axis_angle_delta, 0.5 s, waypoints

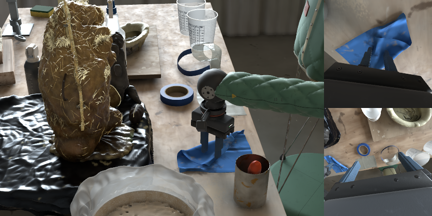R 703 80 351, 0 0 -100, 0 -100 0, 110. L 578 578 33, 0 -1 -100, 75 -66 0, 33. Camera 760 1794 911, -3 -86 -52, -100 5 -1

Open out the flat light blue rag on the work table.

right position: 0.0 0.0 0.0; rotation: -0.94 0.30 0.16 0.1
left position: -0.2 0.1 -0.1; rotation: 0.85 -0.13 -0.50 0.2
